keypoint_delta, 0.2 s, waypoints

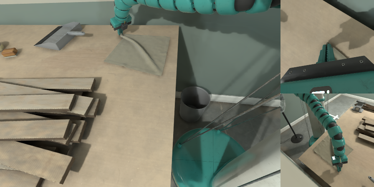R -168 475 854, -26 88 39, 82 -1 57, 3. Camera 1318, -7 79 61, 100 9 0

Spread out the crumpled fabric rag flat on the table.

R501501500497500498505500503
